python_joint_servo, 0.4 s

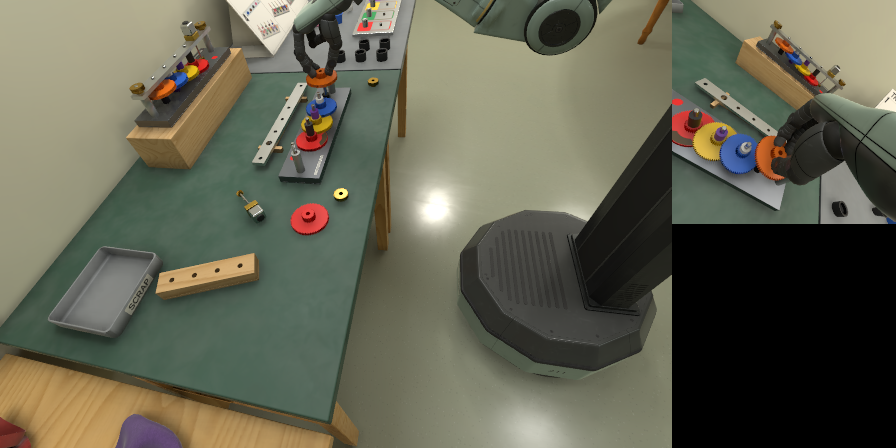R joints 9 18 101 5 -79 -7, 692 -55 931, 6 0 -100, 100 -2 6, 14, tips 20 39 148, 31 73 150, 8 71 149, -14 52 67. Torso joints 680. Base. Camera 450 665 1310, 24 -58 -78, -97 -20 -15
arm.servo_j([0.150, 0.320, 1.760, 0.086, -1.381, -0.117])
arm.gripper.move(0.014)
arm.move_thumb(0.020, 0.039, 0.148)
arm.move_index(0.031, 0.073, 0.150)
arm.move_middle(0.008, 0.071, 0.149)
arm.move_ring(-0.014, 0.052, 0.067)
torso.move(0.680)
base.move(0.000, 0.000, 0.000)

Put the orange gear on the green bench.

arm.servo_j([0.149, 0.324, 1.769, 0.086, -1.394, -0.115])
arm.gripper.move(0.001)
arm.move_thumb(0.021, 0.049, 0.146)
arm.move_index(0.030, 0.069, 0.148)
arm.move_middle(0.008, 0.068, 0.148)
